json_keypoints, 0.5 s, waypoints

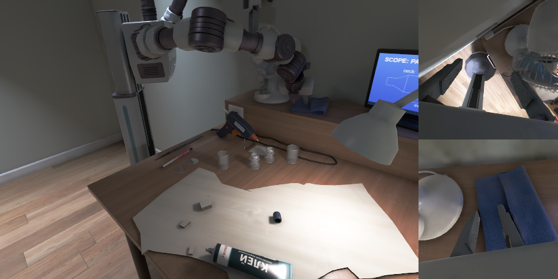R 661 -270 136, 39 57 -72, 85 -52 5, 37. L 514 -7 397, 0 0 -100, 0 -100 0, 104. Camera 324 -1165 428, -4 90 -44, 100 1 -7
{"right": {"points": [613.8, -338.0, 222.9, 636.5, -254.8, 134.7, 685.3, -284.8, 137.6]}, "left": {"points": [514.4, -6.7, 517.1, 514.1, -68.5, 397.0, 514.1, 55.5, 397.2]}}

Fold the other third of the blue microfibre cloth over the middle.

{"right": {"points": [612.4, -337.5, 214.7, 635.3, -254.0, 126.9, 684.1, -283.9, 129.8]}, "left": {"points": [513.9, -6.4, 517.2, 513.8, -68.4, 397.2, 513.7, 55.6, 397.2]}}
